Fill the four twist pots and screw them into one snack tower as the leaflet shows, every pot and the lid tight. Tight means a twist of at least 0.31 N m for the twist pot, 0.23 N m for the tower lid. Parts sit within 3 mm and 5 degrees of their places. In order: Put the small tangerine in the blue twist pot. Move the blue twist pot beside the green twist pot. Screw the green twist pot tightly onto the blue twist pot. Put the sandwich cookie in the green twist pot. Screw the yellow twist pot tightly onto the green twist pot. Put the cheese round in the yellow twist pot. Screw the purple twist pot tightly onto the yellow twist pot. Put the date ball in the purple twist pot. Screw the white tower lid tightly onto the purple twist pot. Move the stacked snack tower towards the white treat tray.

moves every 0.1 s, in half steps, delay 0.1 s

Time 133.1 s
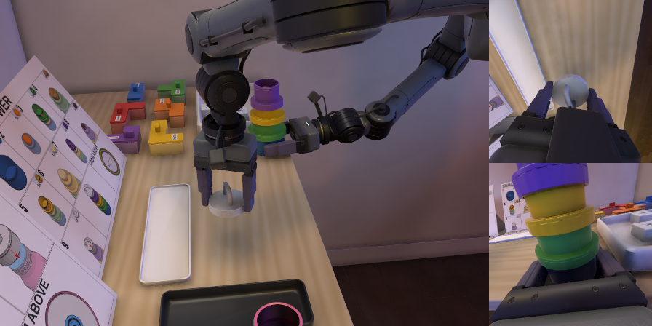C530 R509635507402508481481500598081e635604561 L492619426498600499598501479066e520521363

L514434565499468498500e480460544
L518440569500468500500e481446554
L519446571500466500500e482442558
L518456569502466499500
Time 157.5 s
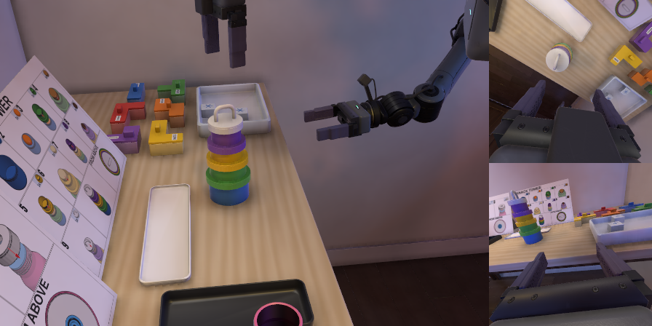C530 R539628512402508481481500598094e657592573 L492572472501600500451501587094e521481406

L501488568
L501494552
L502498536
L500500518
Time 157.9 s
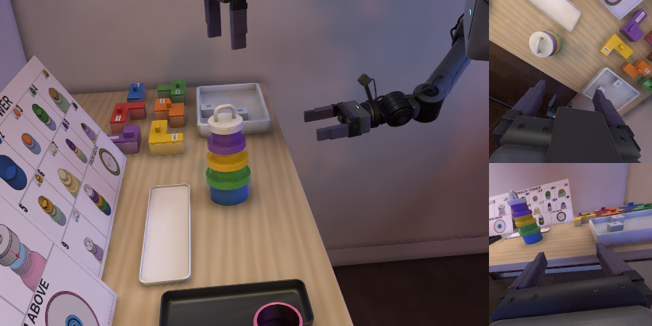C530 R539628512402509481481500598094e657592573 L493569487502600500451501587094e523481422

L500500506
hold
hold
hold
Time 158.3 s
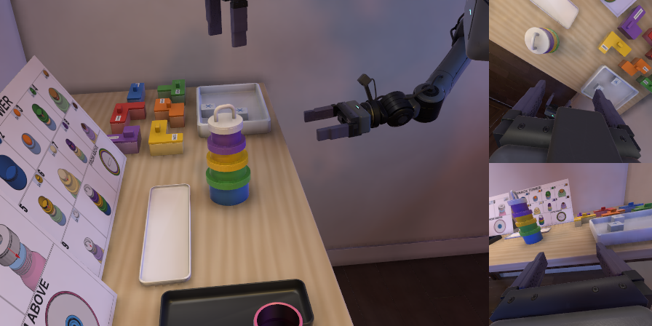C530 R539628512402509481481500598094e657592573 L493569489501600500451501587094e523481422

hold
hold
hold
hold
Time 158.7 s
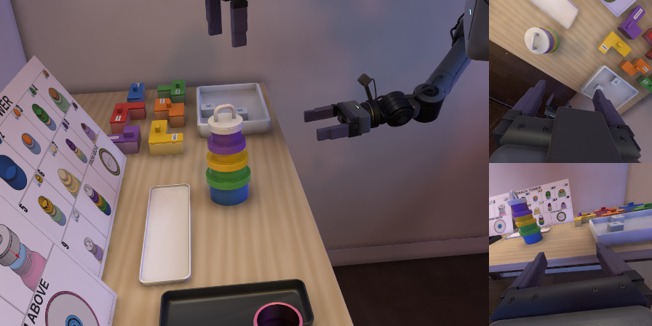C530 R539628512402509481481500598094e657592573 L493569489501600500451501587094e523481422

hold
hold
hold
hold
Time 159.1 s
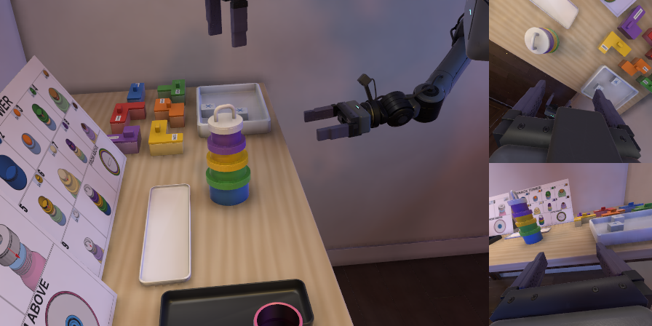C530 R539628512402509481481500598094e657592573 L493569489501600500451501587094e523481422

done
